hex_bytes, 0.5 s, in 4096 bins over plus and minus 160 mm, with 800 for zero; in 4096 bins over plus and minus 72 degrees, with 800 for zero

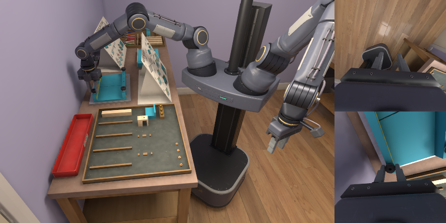R -405 636 996, 0 100 0, 100 0 -9, 28. L 389 572 518, 0 100 0, -90 0 -44, 39. Base. Camera 713, 0 62 78, 100 0 0

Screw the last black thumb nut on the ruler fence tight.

800800800801800804A46800800800800800800A4A800800800
